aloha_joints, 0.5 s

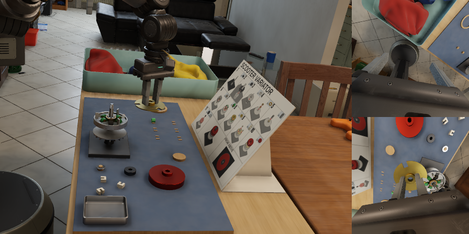R joints -13 132 -18 99 -50 35 12, 373 -632 187, 0 1 -100, -99 -14 0, 26. L joints 150 -3 -113 103 -47 53 -155, 386 -28 324, 0 0 -100, 0 -100 0, 110. Torso joints 597. Base. Camera -190 -1580 623, 52 75 -40, 85 -52 13
[2.619, -0.054, -1.965, 1.791, -0.817, 0.917, -2.714, 1.00, -0.224, 2.296, -0.305, 1.730, -0.872, 0.612, 0.216, 0.23, 0.597, 0.000, 0.000, 0.000]

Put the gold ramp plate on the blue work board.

[2.619, -0.054, -1.964, 1.790, -0.817, 0.919, -2.714, 1.00, -0.551, 2.309, -0.197, 1.358, -0.794, 0.768, 0.124, 0.20, 0.597, 0.000, 0.000, 0.000]
